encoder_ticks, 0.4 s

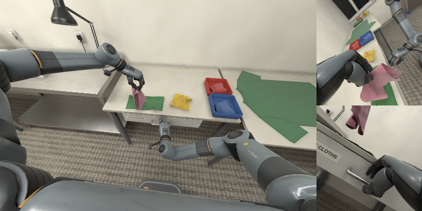R joints 49 22 -114 76 -35 -77 143, 519 28 730, 64 14 -76, 77 0 64, 30, tips 17 23 124, 26 70 125, 6 70 125, -13 40 66. L joints 90 72 -106 82 -31 52 102, 589 179 1011, 0 -1 -100, -20 98 -1, 0, tips 16 -41 123, 24 -56 125, 6 -55 124, -14 -42 56. Torso joints 672. Base. Head 6 50. Camera 127 8 1422, 64 7 -77, 10 -99 0
2604,2303,756,2915,1645,1171,3670,30,17,23,124,26,70,125,6,70,125,-13,40,66,3073,2863,844,2985,1694,2636,3212,0,16,-41,123,24,-56,125,6,-55,124,-14,-42,56,672,0,0,2048,2116,2618

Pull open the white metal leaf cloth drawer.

2601,2291,757,2886,1645,1186,3679,30,17,24,124,26,70,125,6,69,125,-13,40,66,3073,2863,844,2985,1694,2636,3212,0,20,-66,111,23,-42,119,6,-44,117,-13,-42,56,672,0,0,2048,2116,2618
